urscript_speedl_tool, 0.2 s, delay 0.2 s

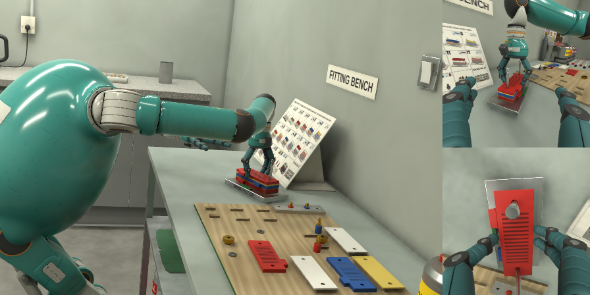R 176 514 1794, 0 100 0, 80 0 61, 57, tips 0 -38 146, 12 37 147, -12 37 147. L 32 454 1879, 84 8 -54, -54 0 -84, 126, tips 0 75 145, 12 -74 147, -12 -74 147. Base. Camera 583, 3 24 97, 99 -11 0

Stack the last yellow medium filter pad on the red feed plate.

speedl(in_tool([0.000, 0.000, -0.028, 0.00, 0.00, 0.00]), a=5) # right
rq_move(127) # right
set_thumb([0.000, -0.005, 0.000]) # right
set_index([0.000, 0.005, 0.000]) # right
set_middle([0.000, 0.000, 0.000]) # right
speedl(in_tool([0.000, 0.000, 0.000, 0.00, 0.00, 0.00]), a=5) # left
rq_move(0) # left
set_thumb([0.000, 0.000, 0.000]) # left
set_index([0.000, 0.000, 0.000]) # left
set_middle([0.000, 0.000, 0.000]) # left
set_base([0.000, 0.000, 0.00])
